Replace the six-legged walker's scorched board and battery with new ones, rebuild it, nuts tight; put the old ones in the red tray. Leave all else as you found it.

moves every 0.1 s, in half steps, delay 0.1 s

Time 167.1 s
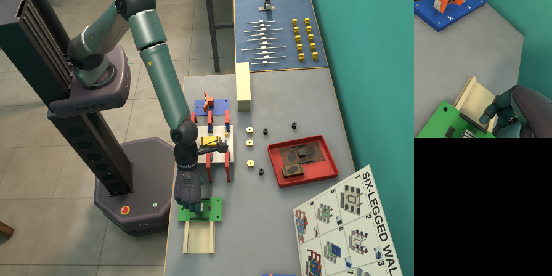C554 R469728354500600501497501400024t515519624i515574626m506543574r490540566l479539559e443614441

hold
R496512501498500500500t501502500i500498500
R496526503t500507499i500493499m500500499r500500499l500500499
R496538503t500502500i500497500m501500500r499500500l501500500
R498538502t500506499i500494499m500500499r500500499l500500499
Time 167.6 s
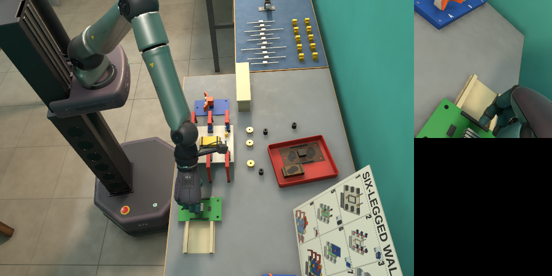C554 R469731354500600500497500400019t515523624i516571625m506543574r490540566l479539559e445616441

R498528500t500501500i500499500m500501500r500500501l500500501
Rt500506499i500494499m500500499r500501499l500500499
Rt500498501i499502501m500500501r500500501l500500501
hold
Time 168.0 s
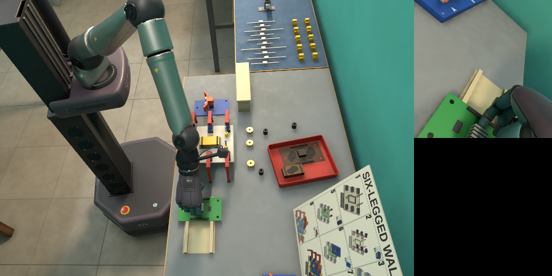C554 R469735354500600500497500400014t515527624i516567625m506543573r490540565l479539559e448620440

hold
Rt500505500i500493500
hold
Rt500506500i501492500
